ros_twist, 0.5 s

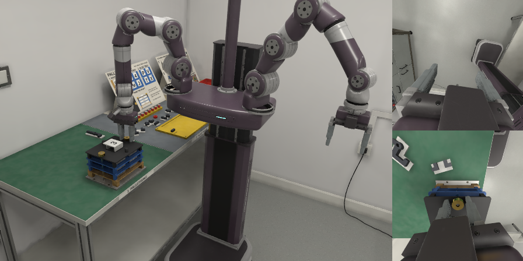R 246 -331 145, 0 0 -100, -19 98 0, 38. L 173 528 324, 0 0 -100, 0 -100 0, 94. Base. Camera 1266 546 817, -80 -42 -43, -48 88 4

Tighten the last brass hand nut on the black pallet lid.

right_twist: {linear: {x: 0.000, y: 0.000, z: -0.001}, angular: {x: 0.00, y: 0.00, z: 0.00}}
right_gripper: {position: 0.000}
left_twist: {linear: {x: 0.000, y: 0.000, z: 0.000}, angular: {x: 0.00, y: 0.00, z: 0.00}}
left_gripper: {position: 0.094}
cmd_vel: {linear: {x: 0.000, y: 0.000}, angular: {z: 0.000}}
